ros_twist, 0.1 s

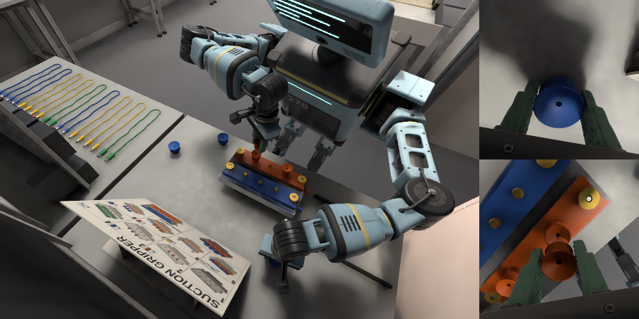R 417 -16 179, 1 -2 -100, -37 -93 1, 32. L 617 229 25, -1 0 -100, 34 -94 0, 44. Base. Camera 807 221 729, -45 -36 -82, -66 75 3

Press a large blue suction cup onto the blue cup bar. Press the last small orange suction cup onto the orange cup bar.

right_twist: {linear: {x: -0.001, y: 0.132, z: -0.032}, angular: {x: 0.01, y: 0.00, z: -0.06}}
right_gripper: {position: 0.023}
left_twist: {linear: {x: 0.000, y: 0.000, z: 0.000}, angular: {x: 0.00, y: 0.00, z: 0.00}}
left_gripper: {position: 0.035}
cmd_vel: {linear: {x: 0.000, y: 0.000}, angular: {z: 0.00}}
